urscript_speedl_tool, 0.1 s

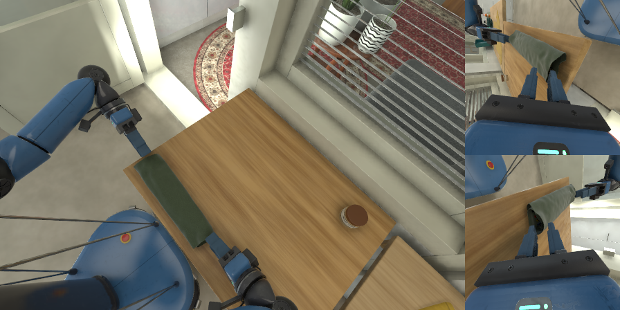R 15 629 57, -55 54 64, -33 -84 43, 24. L -197 625 304, 54 54 -64, -38 84 39, 24. Base. Camera 679, 9 90 43, 100 -9 0

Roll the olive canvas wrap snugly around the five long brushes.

speedl(in_tool([0.003, -0.002, -0.010, 0.04, 0.00, -0.32]), a=5) # right
rq_move(190) # right
speedl(in_tool([0.007, 0.005, -0.006, -0.04, -0.01, 0.34]), a=5) # left
rq_move(189) # left
set_base([0.000, 0.000, 0.00])
